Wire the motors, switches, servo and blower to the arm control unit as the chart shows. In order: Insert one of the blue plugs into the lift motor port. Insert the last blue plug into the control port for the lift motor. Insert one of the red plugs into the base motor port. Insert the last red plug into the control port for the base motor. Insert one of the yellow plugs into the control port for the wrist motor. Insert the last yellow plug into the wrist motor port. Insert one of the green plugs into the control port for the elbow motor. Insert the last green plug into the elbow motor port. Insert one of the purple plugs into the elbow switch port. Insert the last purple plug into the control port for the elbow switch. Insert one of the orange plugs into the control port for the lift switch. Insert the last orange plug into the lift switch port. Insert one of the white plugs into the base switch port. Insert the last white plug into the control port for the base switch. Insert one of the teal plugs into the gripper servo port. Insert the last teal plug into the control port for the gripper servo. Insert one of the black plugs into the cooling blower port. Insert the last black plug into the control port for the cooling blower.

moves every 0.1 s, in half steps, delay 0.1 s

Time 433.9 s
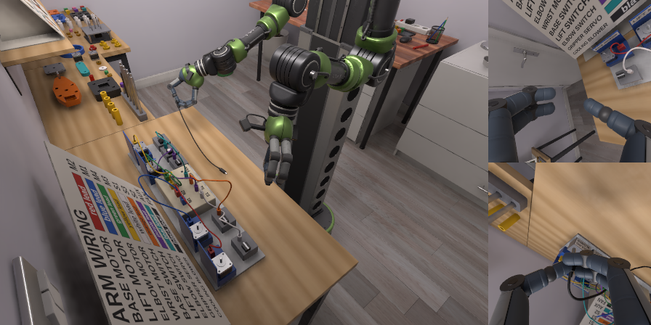C544 R438646473448573455585539465000t500494629i512500628m488513631e543575540 L517609348486561422490577563037t500527629i512474631m488473630e587584436

R437524410459492496500i500499500
R443528417462490493500t500505498i500497498m500486490
R455534434468492491500t500508496i500496497m500485489
R467540454477494492500t500509494i500495496m500484488
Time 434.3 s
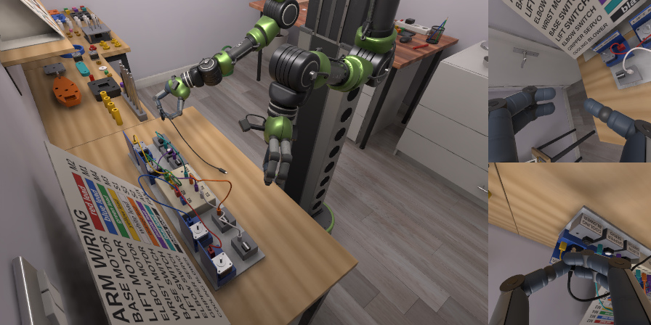C544 R428650459452562438588529462000t500493630i512501629m488513631e532581529 L517609347486561422490577563037t500527629i512474631m488473630e587584436

R481542472486496496500t500511493i500494495m500483487
R492538488493498498500t500510495i500494496m500483488
R499530496t500505498i500498498m500486490
R502520501t500503499i500499499m500487491
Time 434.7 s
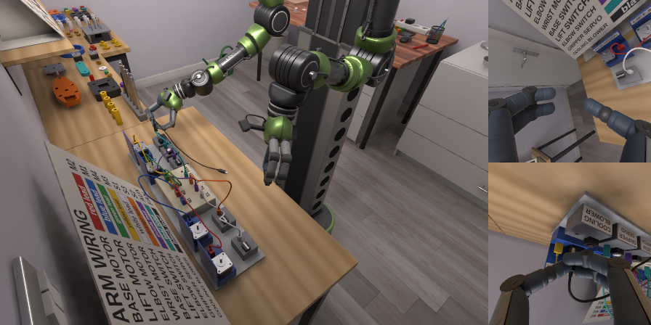C544 R424657454455558432589524462000t500494629i512500628m488513631e526583524 L517609347486561422490577563037t500527629i512474631m488473630e587584436

Rt500503499
R502504501
hold
hold
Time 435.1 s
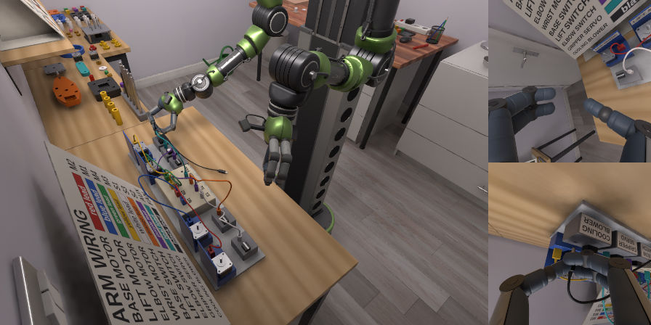C544 R424659453455558432589524462000t500493630i512501628m488513631e526584524 L517609347486561422490577563037t500527629i512474631m488473630e587584436

hold
R501500502501500498500
R499504502505500494500
R499506502506500492500
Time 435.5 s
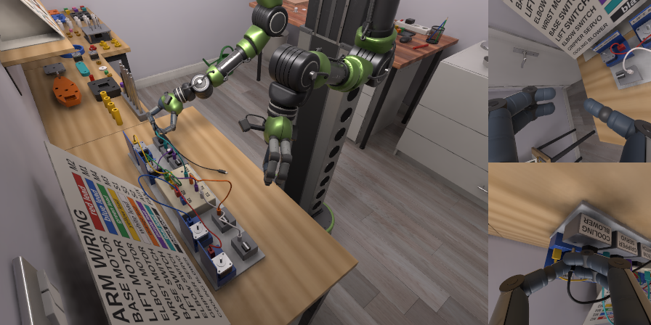C544 R424659454456559432590523462000t500493630i512501628m488513631e525584524 L517609347486561422490577563037t500527629i512474631m488473630e587584436

R500506500505500490500
R502506499506498492500
R502504499
R502504499
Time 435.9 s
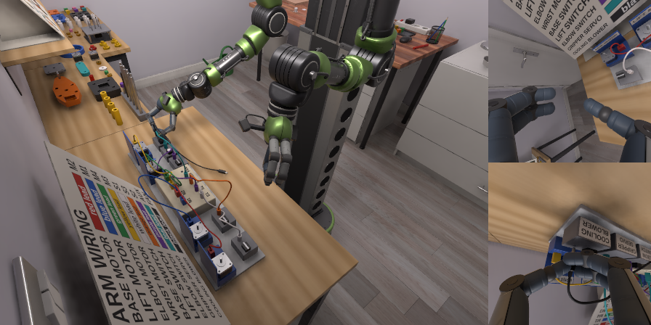C544 R424660453459563434591520463000t500493630i512501628m488513631e525584523 L517609347486561422490577563037t500527629i512474631m488473630e587584436

R502504499
R502504499
R501506502
R501506502
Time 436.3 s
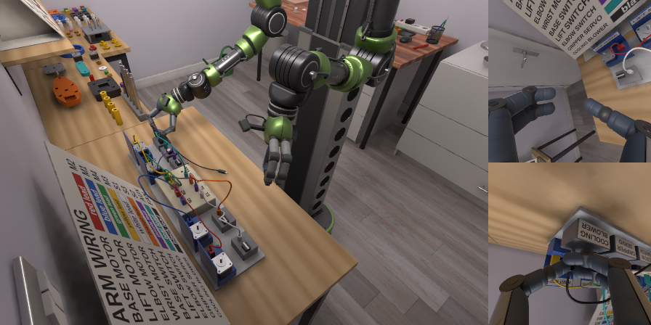C544 R424661453460564434591520463000t500493630i512501628m488512630e524584523 L517609347486561422490577563037t500527629i512474631m488473630e587584436

R501506502t500506497
R502506501t500508496i500497498m500487492
R502508501t500510494i500495497m500486491
Rt500512493i500494496m500485491
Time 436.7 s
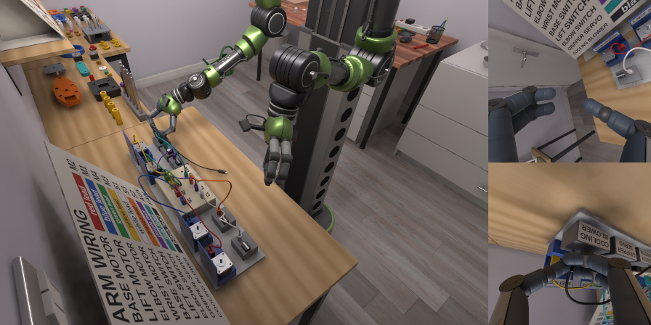C544 R424662453460563434591520463000t500492630i512500628m488512630e524584523 L517609347486561422490577563037t500527629i512474631m488473630e587584436

R501500502t500514491i500493495m500484489
hold
hold
hold
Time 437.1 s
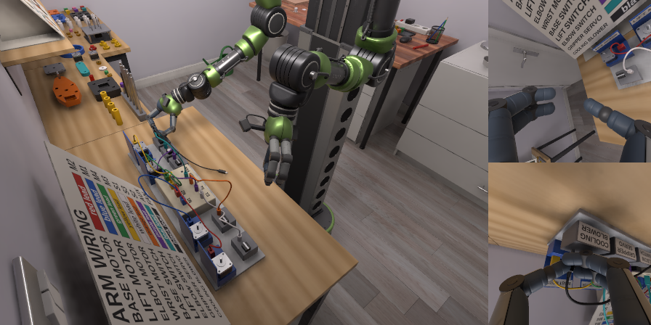C544 R424662453460564434591520463000t500493630i512499628m488512630e524584523 L517609347486561422490577563037t500527629i512474631m488473630e587584436

hold
hold
R503502503495502504500t500515490i500493495m500483489
R505502503490502507500
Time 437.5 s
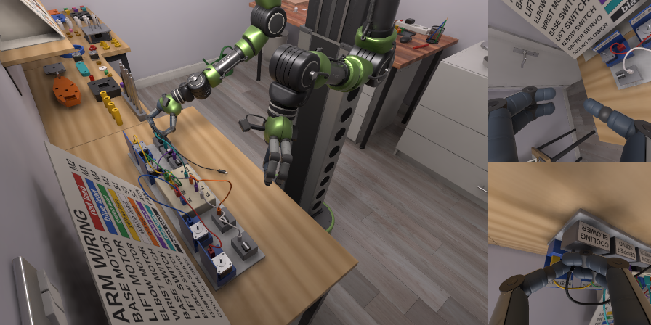C544 R424662454459562433590520462000t500493630i512499628m488512630e524584523 L517609347486561422490577563037t500527629i512474631m488473630e587584436

R505504503490500507500
R504504501497498503500
R502506501507500496500
R502508501514500490500
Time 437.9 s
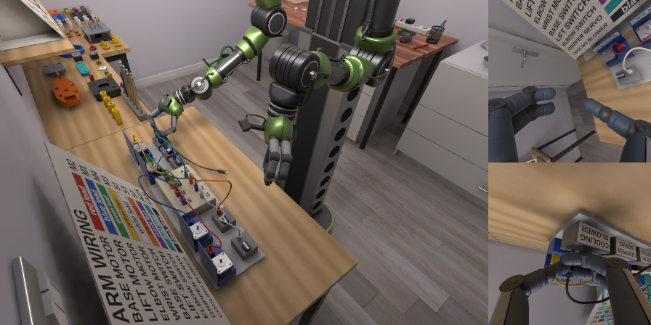C544 R424662454458561433590521462000t500493630i512499628m488512630e524584523 L517609348486561422490577563037t500527629i512474631m488473630e587584436

R501508502517500486500
R502508501517500486500
R503510503517500486500
R503512503517500486500
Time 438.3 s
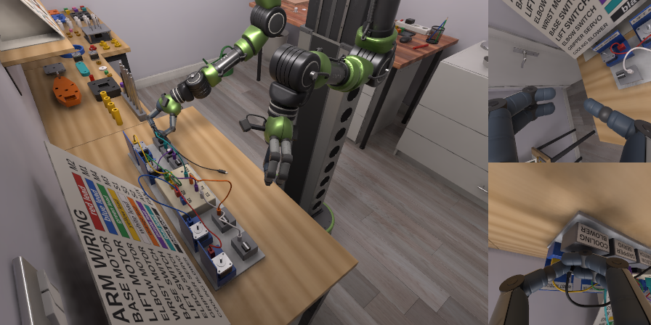C544 R424662454462569438591517463000t500493630i512498628m488512629e524584523 L517609347486561422490577563037t500527629i512474631m488473630e587584436

R501512504517498486500
R503512503517498486500
R503514503517500488500
R505516503515500489500
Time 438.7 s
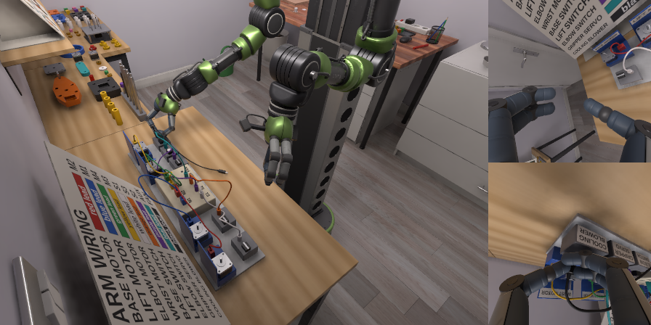C544 R424663454468577445593514465000t500493630i512498628m488512629e522584522 L517609348486561422490577563037t500527629i512474631m488473630e587584436

R505516503
R503516503506500494500
Rt500516489m500484492
hold
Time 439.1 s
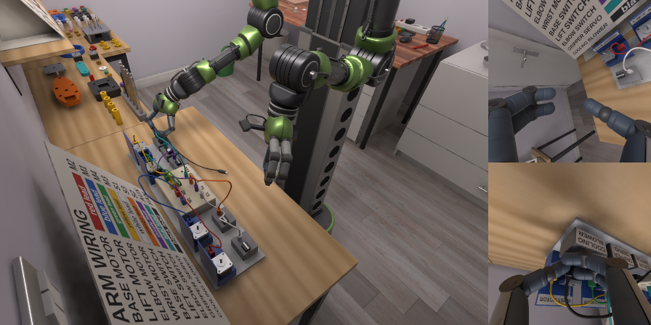C544 R425664454471580448593512466000t500492630i512498628m488511627e521585522 L517609348486561422490577563037t500527629i512474631m488473630e587584436

hold
hold
R503506503500500500500
R505502503
R505500503t500516488m500485494
